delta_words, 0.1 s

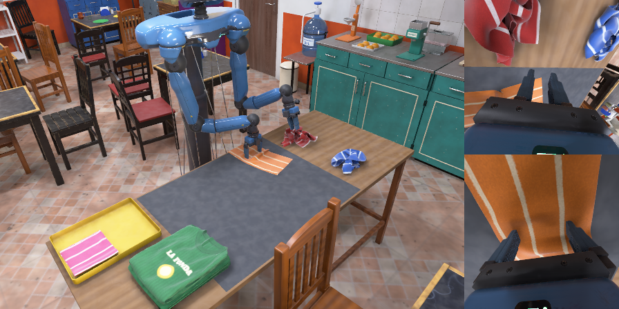R 86 1167 1745, 0 100 0, 77 0 64, 94. L 334 1033 1804, 25 93 -28, 60 -38 -71, 30. Base. Camera 1981, -2 56 83, 100 3 0

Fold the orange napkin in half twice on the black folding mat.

R left 6 down 2 away 6 tipaway 0 open 1 L right 0 B500500500
